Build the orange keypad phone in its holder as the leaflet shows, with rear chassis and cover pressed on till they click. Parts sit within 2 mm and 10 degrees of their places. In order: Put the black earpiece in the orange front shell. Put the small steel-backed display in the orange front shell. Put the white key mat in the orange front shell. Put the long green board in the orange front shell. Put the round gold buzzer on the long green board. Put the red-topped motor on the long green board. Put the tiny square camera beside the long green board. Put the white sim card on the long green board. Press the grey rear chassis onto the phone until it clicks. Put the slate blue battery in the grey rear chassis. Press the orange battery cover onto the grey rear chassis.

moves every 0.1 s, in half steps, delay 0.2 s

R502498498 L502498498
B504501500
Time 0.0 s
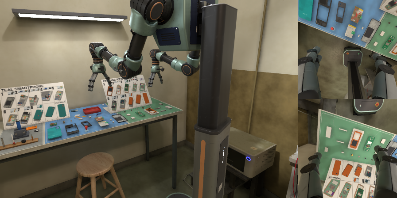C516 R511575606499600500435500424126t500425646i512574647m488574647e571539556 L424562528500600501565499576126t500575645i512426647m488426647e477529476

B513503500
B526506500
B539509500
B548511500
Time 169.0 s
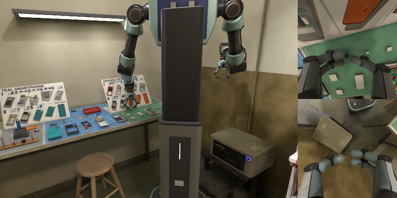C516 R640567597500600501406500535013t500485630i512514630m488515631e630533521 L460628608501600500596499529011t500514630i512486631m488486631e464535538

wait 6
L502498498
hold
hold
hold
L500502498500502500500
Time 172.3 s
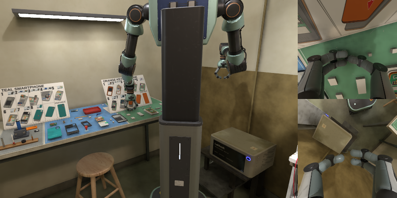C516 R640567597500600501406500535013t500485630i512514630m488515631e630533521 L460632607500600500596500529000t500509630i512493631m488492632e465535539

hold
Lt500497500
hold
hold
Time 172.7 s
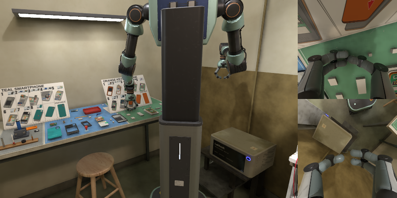C516 R640567597500600501406500535013t500485630i512514630m488515631e630533521 L460632607500600500596500529000t500509629i512494630m488492630e465535539

hold
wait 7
L500492500
L500484500
L500482500
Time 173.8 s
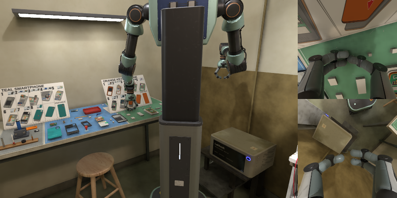C516 R640567597500600501406500535013t500485630i512514630m488515631e630533521 L460632607500600500596500529000t500509630i512495630m488492631e465535539

L502484498
L501484496
L499486496
L500490498
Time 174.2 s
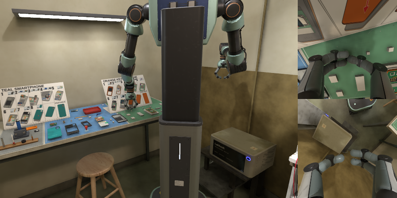C516 R640567597500600501406500535013t500485630i512514630m488515631e630533521 L460629608500600500596500529000t500509630i512495630m488492631e464535538

L500494498
hold
hold
hold
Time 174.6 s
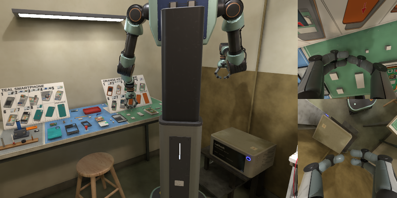C516 R640567597500600501406500535013t500485630i512514630m488515631e630533521 L460627607500600500596500529000t500509630i512495630m488492631e463535536

L512494498
L522492499500502498500
L536492497500504498500
L544494495500504500500
L552496496500504500500
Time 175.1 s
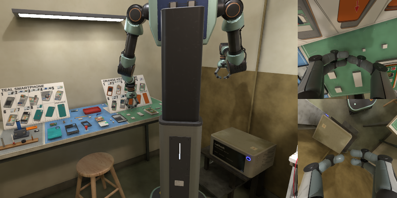C516 R640567597500600501406500535013t500485630i512514630m488515631e630533521 L463627607501600500596499528000t500509630i512495630m488492631e464535536

L550498496500506500500
L552498496500506500500
L550500494500506500500
L552500496
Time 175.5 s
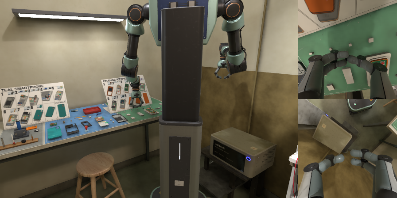C516 R641567597500600501406500535013t500485630i512514630m488515631e630533521 L472626607501600500597499525000t500509630i512495630m488492631e470537535

L554498498500506500500
L553496500
L550498498502506500500
L544502497
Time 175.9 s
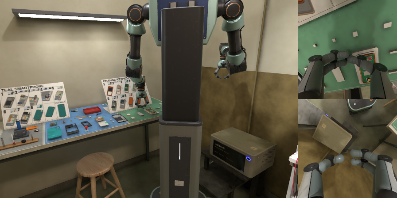C516 R640567597500600501406500535013t500485630i512514630m488515631e630533521 L484626607501600500598499520000t500509630i512495630m488492631e476539534

L536506497500504500500
L524506498
L518506497500502500500
L508504497
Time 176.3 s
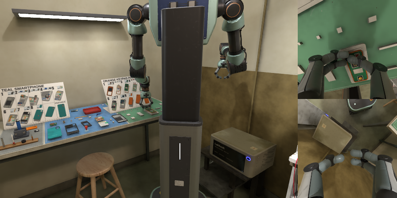C516 R641567597500600501406500535013t500485630i512514630m488515631e630533521 L492627607501600501598499518000t500509630i512495630m488492631e483539534

hold
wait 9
L498500498
L498502498
L500502498
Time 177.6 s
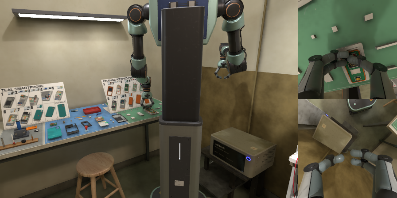C516 R641567597500600501406500535013t500485630i512514630m488515631e630533521 L494628607501600500599499517000t500509630i512495630m488492631e484539535

L500502498
hold
hold
L500498498
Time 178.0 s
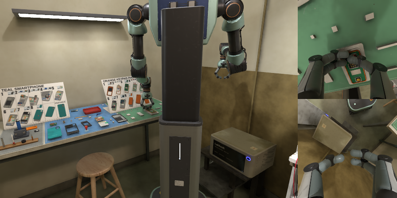C516 R641567597500600501406500535013t500485630i512514630m488515631e630533521 L494629606501600500599499517000t500509630i512495630m488492631e484539535

hold
hold
L500500498
L500502498
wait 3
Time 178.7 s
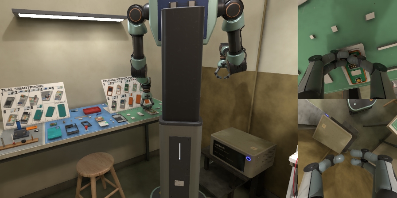C516 R641567597500600501406500535013t500485630i512514630m488515631e630533521 L494629606501600500598499517000t500509630i512495630m488492631e484539535

hold
hold
hold
L500498500
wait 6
